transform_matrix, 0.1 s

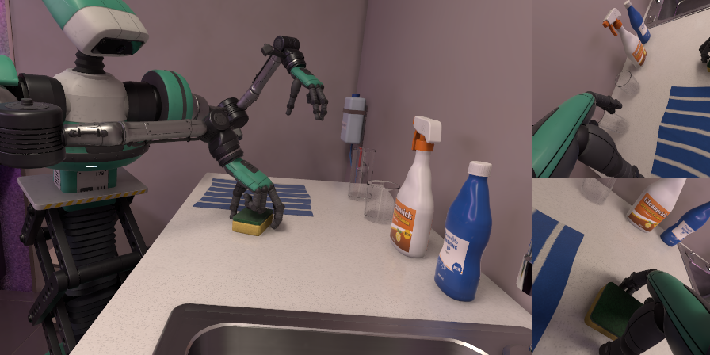R 463 196 20, 0 0 -100, 88 47 0, 84, tips 15 -3 124, 23 97 125, 6 96 125, -10 40 66, -22 39 60. L 327 498 238, 0 0 -100, -100 0 0, 96, tips 15 12 123, 24 -105 124, 6 -106 125, -10 -40 66, -21 -39 59. Camera 1009 -329 304, -68 69 -24, 70 71 7
right matrix: -0.469 0.883 -0.004 0.463 0.883 0.469 0.002 0.196 0.003 -0.002 -1.000 0.020; gripper: 0.084; thumb: 0.015 -0.003 0.124; index: 0.023 0.097 0.125; middle: 0.006 0.096 0.125; ring: -0.010 0.040 0.066; little: -0.022 0.039 0.060
left matrix: -0.001 -1.000 0.000 0.327 -1.000 0.001 0.000 0.498 0.000 0.000 -1.000 0.238; gripper: 0.096; thumb: 0.015 0.012 0.123; index: 0.024 -0.105 0.124; middle: 0.006 -0.106 0.125; ring: -0.010 -0.040 0.066; little: -0.021 -0.039 0.059

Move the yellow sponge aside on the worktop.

right matrix: -0.470 0.883 -0.004 0.463 0.883 0.470 0.002 0.196 0.003 -0.002 -1.000 0.020; gripper: 0.078; thumb: 0.015 0.003 0.124; index: 0.023 0.091 0.125; middle: 0.006 0.091 0.125; little: -0.021 0.039 0.060
left index: 0.024 -0.106 0.124; middle: 0.005 -0.106 0.125
